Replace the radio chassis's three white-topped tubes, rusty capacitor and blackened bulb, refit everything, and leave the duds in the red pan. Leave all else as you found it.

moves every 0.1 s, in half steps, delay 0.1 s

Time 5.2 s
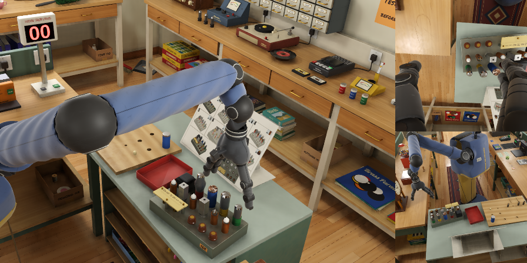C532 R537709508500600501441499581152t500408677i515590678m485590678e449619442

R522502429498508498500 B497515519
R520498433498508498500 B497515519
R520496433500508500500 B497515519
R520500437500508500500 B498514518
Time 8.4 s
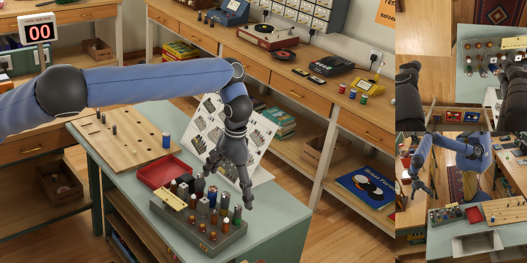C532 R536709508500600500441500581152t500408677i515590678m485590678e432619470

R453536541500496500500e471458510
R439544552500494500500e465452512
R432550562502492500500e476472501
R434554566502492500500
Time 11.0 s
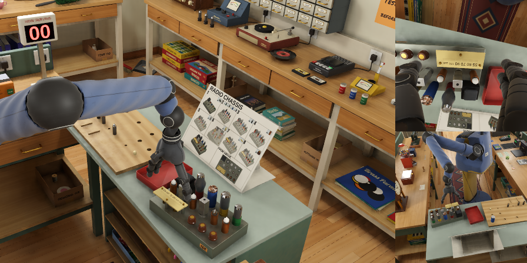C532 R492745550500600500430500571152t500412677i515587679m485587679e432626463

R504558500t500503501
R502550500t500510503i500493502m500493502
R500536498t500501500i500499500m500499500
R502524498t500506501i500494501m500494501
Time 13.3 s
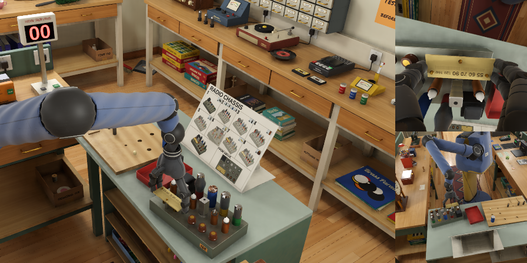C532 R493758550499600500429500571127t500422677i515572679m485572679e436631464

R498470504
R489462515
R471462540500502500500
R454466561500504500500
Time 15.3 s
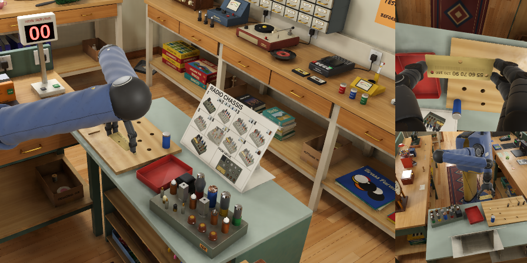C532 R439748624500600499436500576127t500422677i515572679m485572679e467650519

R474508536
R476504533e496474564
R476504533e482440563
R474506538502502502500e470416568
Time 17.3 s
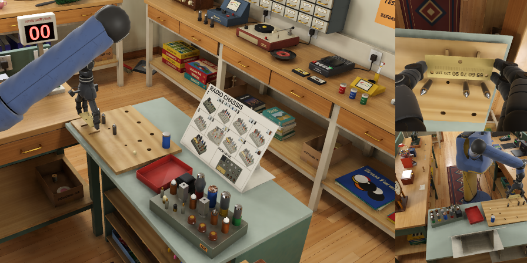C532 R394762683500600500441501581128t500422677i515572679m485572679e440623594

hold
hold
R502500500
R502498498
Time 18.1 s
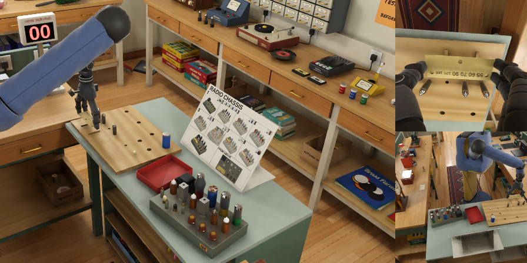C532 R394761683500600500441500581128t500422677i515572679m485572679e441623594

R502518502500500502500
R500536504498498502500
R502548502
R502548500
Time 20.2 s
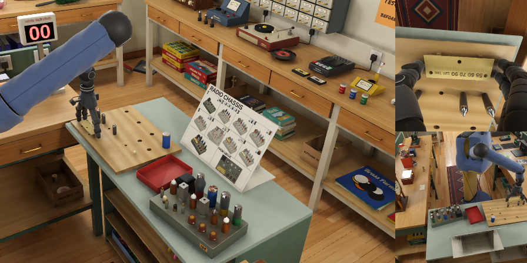C532 R394773685499600500440499580147t500414676i515582678m485585678e441628600

R502498494
R502490496t500502500i500499501m500499500
R502476496t500502501i500498501m500498501
R502468496t500505502i500496502m500495502
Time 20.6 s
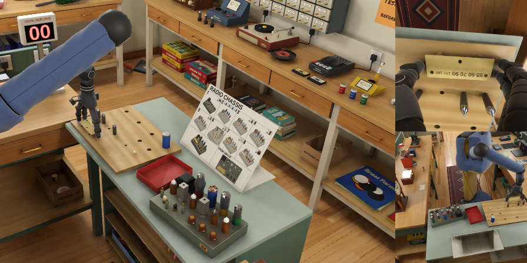C532 R394772684499600499440500580146t500416676i515582678m485586678e440627599

R502478496t500501500i500499500m500496500
Rt500502501i500498501m500497501
Rt500506501i500495501m500496501
Rt500499499i500502499m500500499
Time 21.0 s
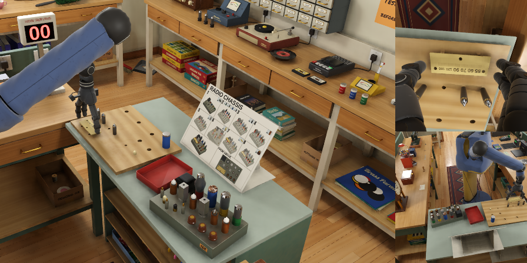C532 R394768684499600499440500580139t500418677i515579679m485581679e440625597

R504500494t500501499i500499499m500498499
R515498481500498500500t500508499i500491499m500491499
R530494462500494500500t500511500m500489500
R550488441500490500500t500509500i500489500m500488500
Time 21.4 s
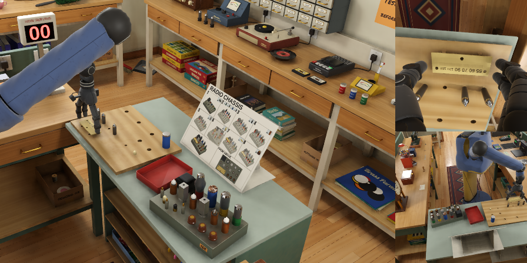C532 R396767682499600499439500579126t500425677i515573678m485574678e443626593

R565482426498486500500t500506500i500488500m500488500
R573480418498484500500t500505500i500488500m500488500
R575478416496484500500t500505500i500488500m500488500
R577482417496486498500t500507500i500488500m500488500
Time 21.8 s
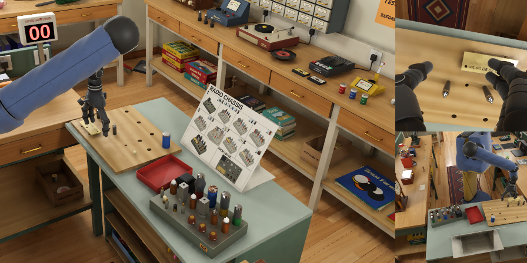C532 R410763666499600499431500572103t500434677i515559678m485559678e453628572

R575484418496486498500t500508500i500488500m500488500
R569484422496486498500t500509500i500488500m500488500
R565480428496486498500t500509500i500488500m500488500
R564482430496486498500t500509500i500488500m500488500
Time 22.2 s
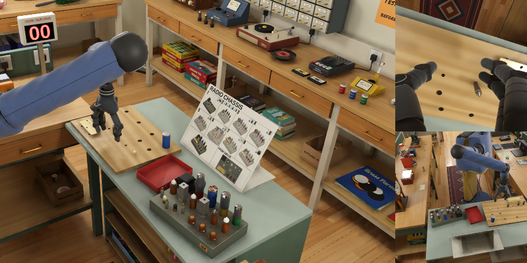C532 R424759649499600498423501564079t500443677i515544678m485545678e460633550

R564486430496488498500t500510500i500488500m500488500e495484452
R564488430496488496500t500511500i500488500m500488500e491476453
R562484432498488496500t500512500i500488500m500488500e489478455
R562484432498488498500t500512500i500495500m500495500e487478457
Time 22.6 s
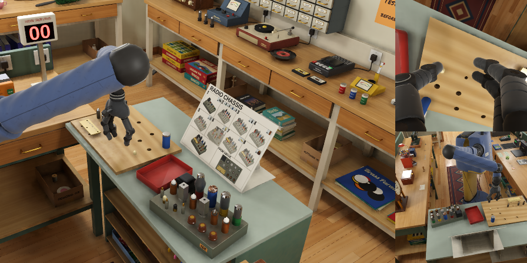C532 R437756635500600497417502556052t500456677i515530678m485530678e460632533

R565484428496488498500t500513500i500495500m500495500
R567486424496486498500t500513500m500496500
R571484418496486498500t500502499m500498499
R573482414498486498500t500504499i500495499m500494499
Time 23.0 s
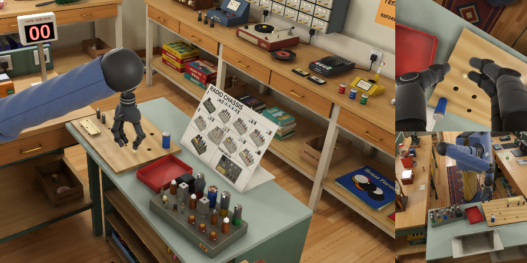C532 R451753620501600495412503547030t500471677i515524678m485524678e456627516

R572482412498484498500i500499500m500499500
R572482412496484498500t500507499i500497499m500497500
R573484416496484498500t500510497i500494498m500495498
R575486418498484498500t500499500i500501500m500501500e468466472
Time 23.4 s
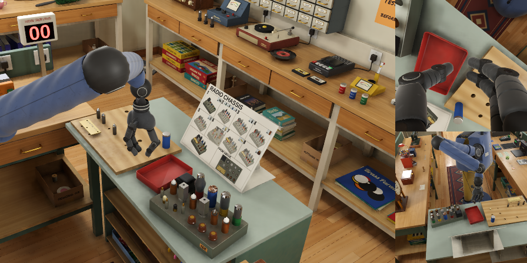C532 R466748601502600494407504536023t500475676i515521678m485521678e448620501

R577488417498484498500t500499502i500503501
R575488414498484498500
R573492414498484498500t500500501m500502501
R571492416498486496500
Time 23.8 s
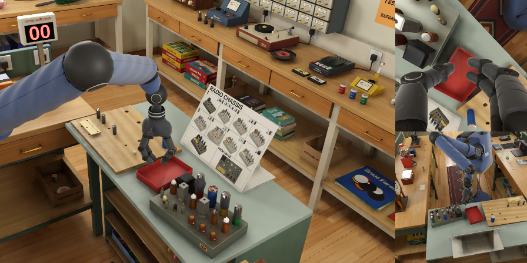C532 R483745583504600494403505524023t500476677i515522678m485522678e440614492

R565496428498488496500
R547504445498490498500
R530510466498494498500
R515510485
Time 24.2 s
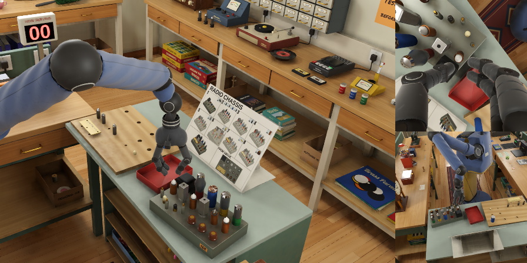C532 R495744569505600494401506516024t500476677i515522678m485523678e437613488

R504504496500498500500
hold
hold
R504522498
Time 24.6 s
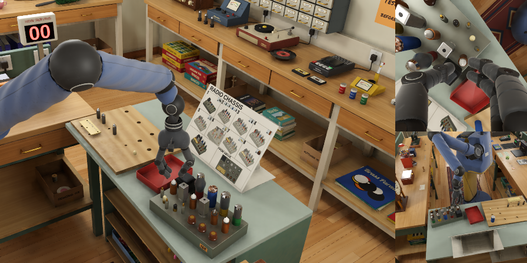C532 R495745569506600494401507515024t500476677i515522678m485523678e437613488

R504540498500500498500
R504552498
R502552498
R500544498
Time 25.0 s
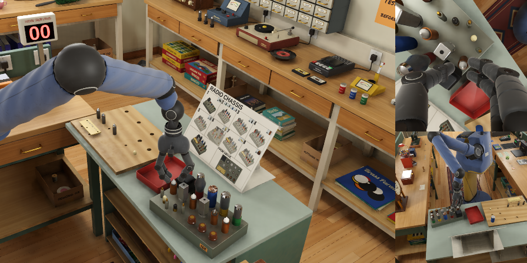C532 R496753569506600493401507515024t500476677i515522678m485523678e441617489

R500530496
R502514498
hold
R500504498
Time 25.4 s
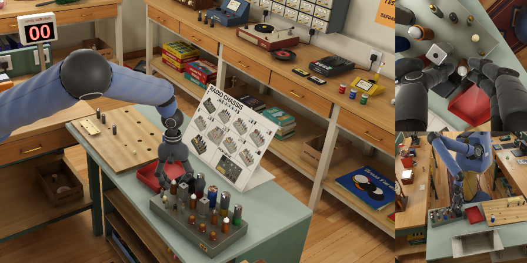C532 R496758569507600493401507515024t500476677i515522678m485523678e442619489

hold
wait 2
R502504498
R502506496
hold
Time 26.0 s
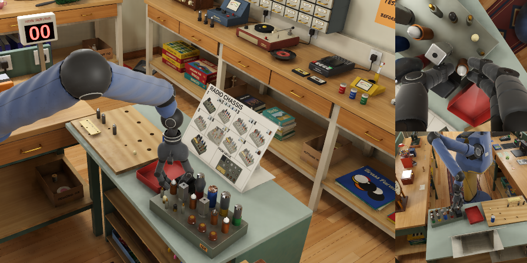C532 R496758569507600494401508515024t500476677i515522678m485523678e442619489

hold
hold
R502502498t500506500i500495500m500495500
R504502498
R504504498t500506500i500495500m500495500
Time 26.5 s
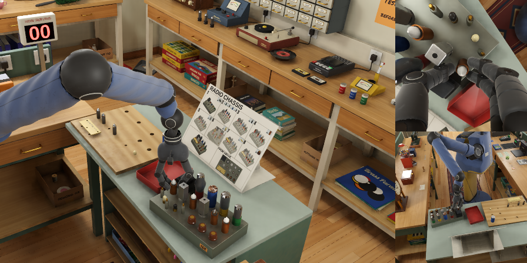C532 R496758569507600494401508515017t500480677i515519678m485520678e442619489

Rt500501500i500499500m500499500
R502502498t500505498i500496498m500496498
R504500498t500509496i500493497m500492497
R504498498t500512494i500491496m500490496
R502494498i500491497
R502490498t500511496i500490497
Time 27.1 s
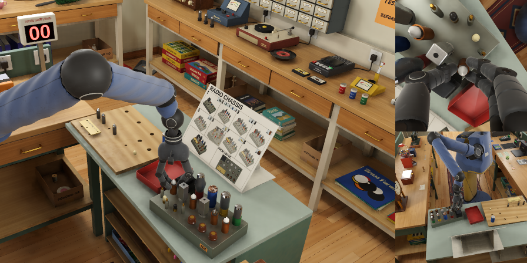C532 R496757569506600494401507515013t500483676i515518678m485518678e442618489

R502492498t500510497
R502496498
hold
hold
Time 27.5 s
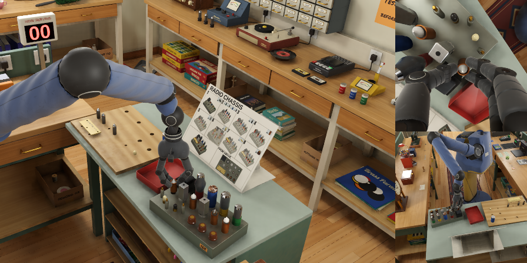C532 R496755569507600494401507515013t500483676i515518678m485518678e441618489

R502482496
R504458498
R502436498
R498430502
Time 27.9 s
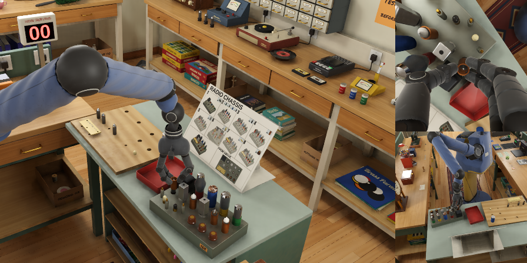C532 R496749569507600494401508515013t500483676i515518678m485518678e437614488

R472454524
R445488551
R434510568
R431518572
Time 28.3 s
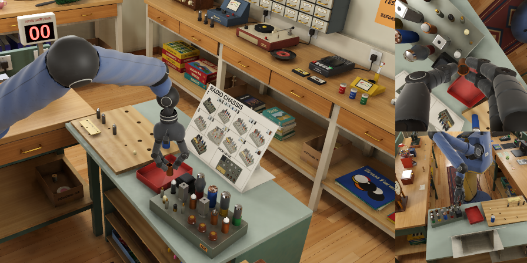C532 R488740577507600494401508515013t500483676i515518678m485518678e437611491

R427522574500502502500
R427522574
R427520572
R430518570
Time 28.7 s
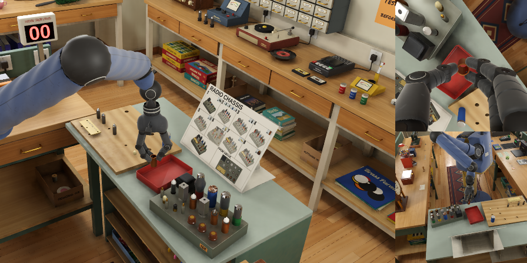C532 R472744593507599493402508516013t500483676i515518678m485518678e443614501

R430522568
R432526570
R432526570e537524588
R432526570e532522592
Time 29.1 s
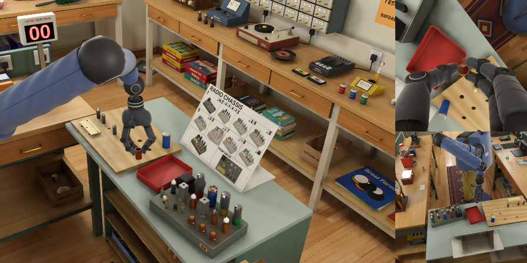C532 R456748609507599493402508516013t500483676i515517678m485518678e450619515

R432526568e528524596
R432526566e528528596
R436524562e530538594
R440522558
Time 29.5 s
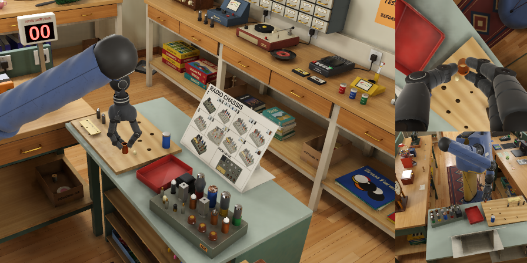C532 R440753625507599493402508516012t500483676i515517678m485518678e456625532

R442522557
R442520557
R449518551
R458516539
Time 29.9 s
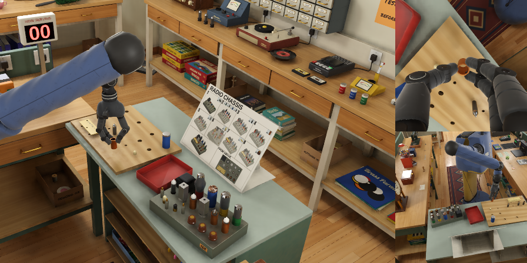C532 R427757638507599493402508516012t500483676i515517678m485518678e456625550

R472512524
R487506509
R500502500
R504500496502500502500
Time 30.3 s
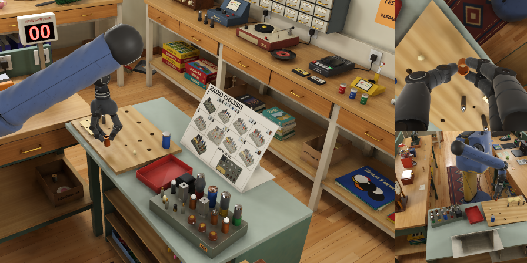C532 R422759643507600493402508516012t500483676i515517678m485518678e455625556

hold
R502502498
R502506500502500502500
R504516500502500504500
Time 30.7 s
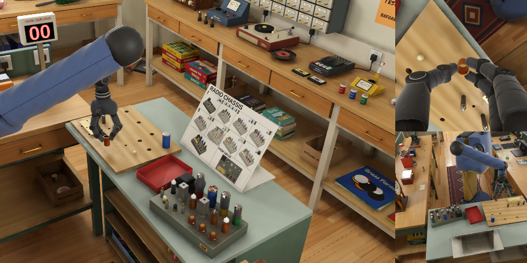C532 R422759643506600494401507516012t500483676i515517678m485518678e455626555

R506524500500500506500
R504530502
R502528502502500502500
R502522500502500502500
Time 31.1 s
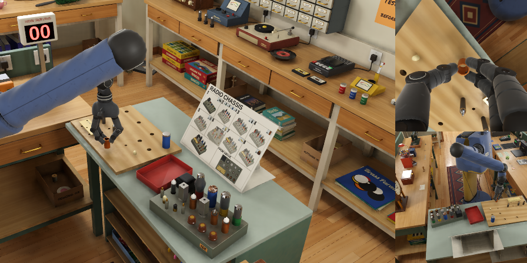C532 R422764644503600493401504515012t500483676i515517678m485518678e457630556

R504514496
R504508496
hold
hold
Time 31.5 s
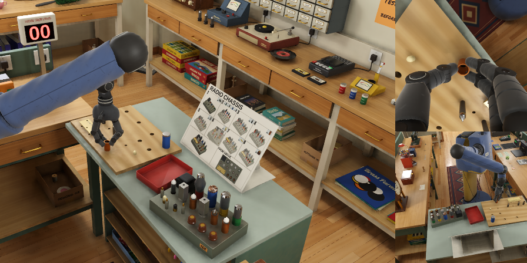C532 R422767644502600494401503515013t500482676i515518678m485518678e458631557

Rt500506498i500494498m500495499
Rt500501500i500499500m500499500
Rt500499500i500501500m500501500
Rt500498500i500503500m500502500
Rt500497500i500504500m500504500
Rt500494500i500505500m500505500
Rm500505500
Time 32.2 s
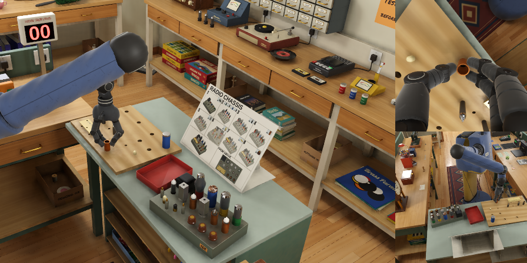C532 R422767644502600494401503515021t500478677i515522678m485522678e458631557

Rm500502500
hold
hold
R502494496
R504478496
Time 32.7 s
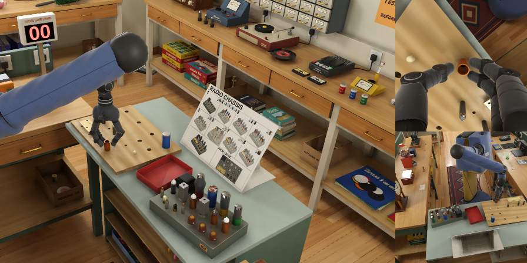C532 R422767644502600494401503515027t500475677i515524678m485524678e458631556

R511462489500498500500
R526456472500494498500e502496472
R539458456502488498500e507502450
R549464449502486498500e485466451
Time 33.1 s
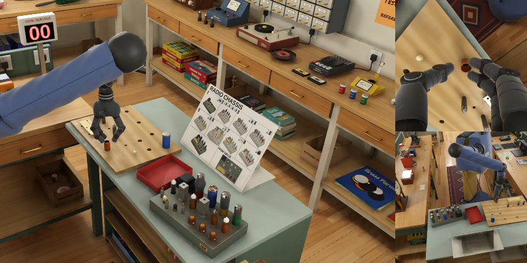C532 R425758641503600495401503512027t500475677i515524678m485524678e459631545

R551466447502486498500e471444456
R551468447500486498500e479460453
R555470445500486498500e485478449
R558472443502486498500e483480447
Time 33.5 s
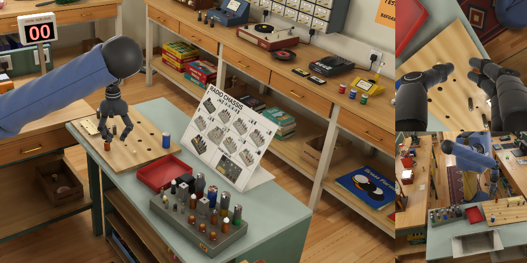C532 R436751630504600497400504501027t500475677i515524678m485524678e455624528

R558472439502484496500
R560472438502482496500
R564474434502482498500
R570474430502482498500
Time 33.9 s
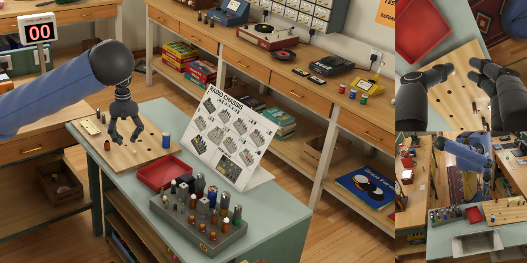C532 R449744617505600500401505489027t500475677i515524678m485524678e450621509

R575474426502480496500
R575474424504480496500
R575474424504480498500
R575474422502480498500
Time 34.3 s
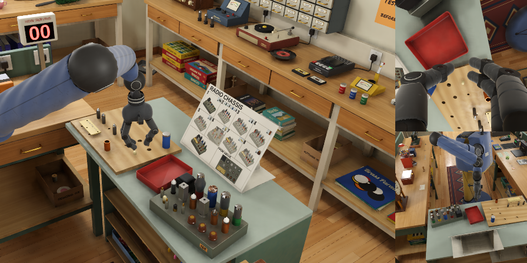C532 R464738602506600504404507474027t500475677i515524678m485524678e441617490

R575474424502480498500
R573478422504480498500
R573484420504478498500
R575490420504478498500
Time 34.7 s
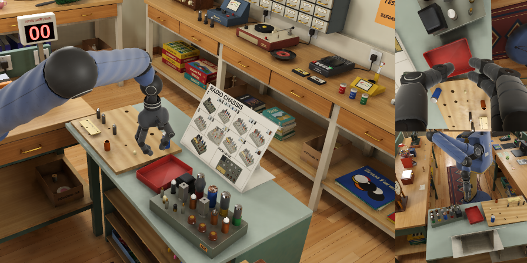C532 R480732585506599509409509459027t500475677i515524678m485524678e432614477

R579494421504480498500
R579498423504480500500e491506479
R577502425504480500500e499510484
R575512424504480498500e502508492
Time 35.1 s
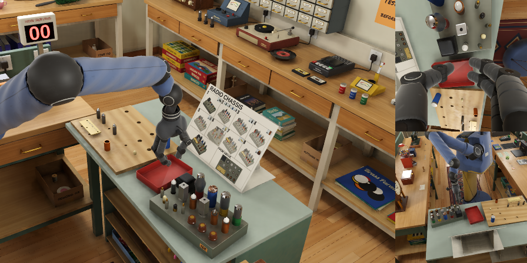C532 R497731569504599513417510445027t500475677i515524678m485524678e429616470

R573526426504480498500
R564546432502482500500
R551560445502486500500
R532560468
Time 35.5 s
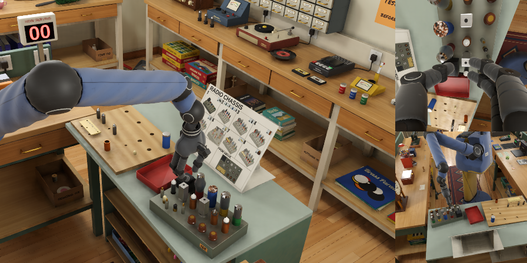C532 R511737554501599516426511434027t500475677i515524678m485524678e431620468

R515546485500498498500
R504524494
hold
hold
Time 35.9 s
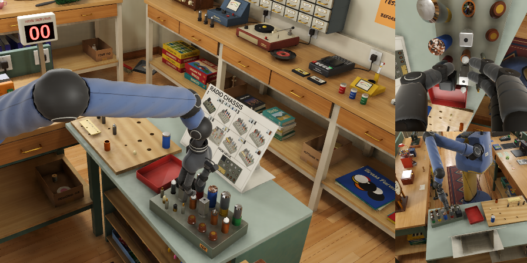C532 R514745551501599516427512433027t500475677i515524678m485524678e432622468

hold
R500522496t500501500i500499500
R500540496498500500500t500504499i500497499m500498500
R500552496t500501500i500499500
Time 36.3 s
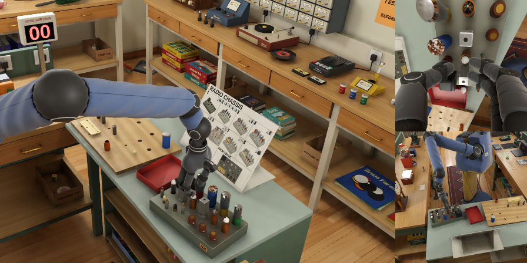C532 R514747551501599516427512433026t500475677i515524678m485524678e434623468

R502554498
R502544498
R502530498
R500518498
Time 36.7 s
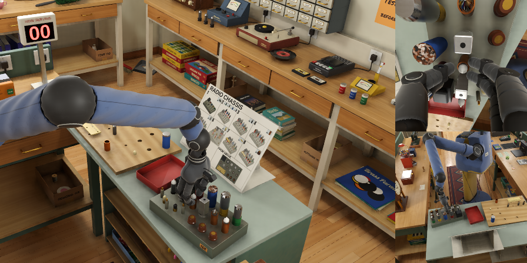C532 R514757551501599515427511433024t500476676i515523678m485522678e437627468

hold
hold
hold
R504504496t500505500i500495500m500496500
hold
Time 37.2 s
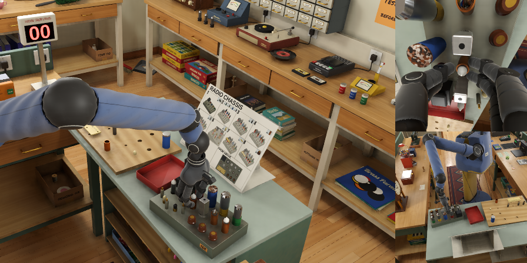C532 R514758551502599515427512433024t500476677i515523678m485522678e437627468

Rt500505500i500495500m500496500
Rt500501500i500499500m500499500
R502502498t500504498i500496498m500497499
R502498498t500509496i500492497m500493498
R502496496t500511495i500490496m500491497
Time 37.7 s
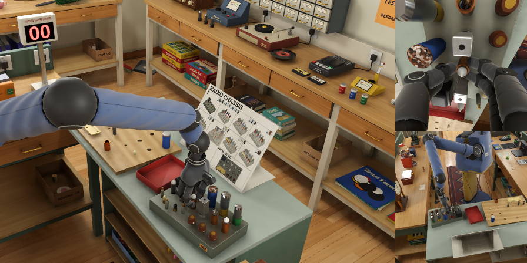C532 R514758551502599515427512433017t500480677i515520678m485520678e437627468

R502492496
R502490496t500510496i500490497
R502494498m500491497e504500506
hold
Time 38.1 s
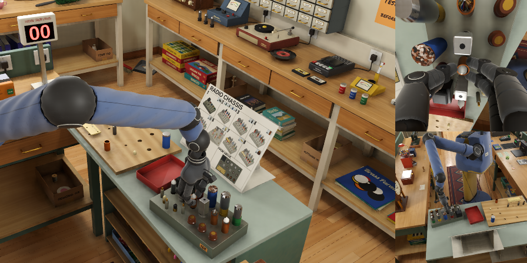C532 R514755550502599515427512433014t500482676i515519678m485519678e436627468

hold
hold
R500480498
R500454498
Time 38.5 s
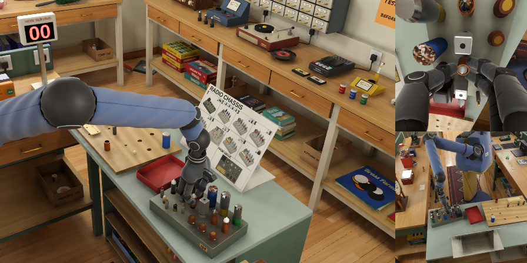C532 R514755550501599515427512433014t500482676i515519678m485518678e435626468

R500432498
R498426502
R479432523
R457448545
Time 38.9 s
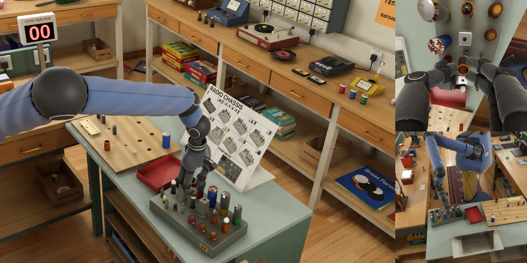C532 R513739552502599515427512433014t500482676i515519678m485518678e429618468

R440474560500500500500
R430498568
R424512569e515510511
R426518570502502502500
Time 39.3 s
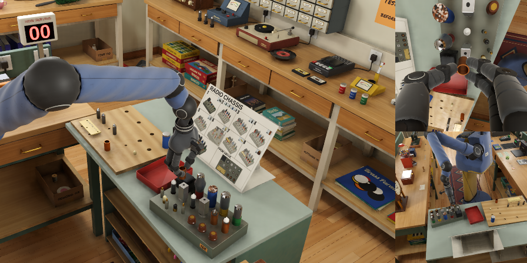C532 R499734565503599515427512433014t500482676i515519678m485518678e429617469

R429522572
R429524574
R427526572
R426528568
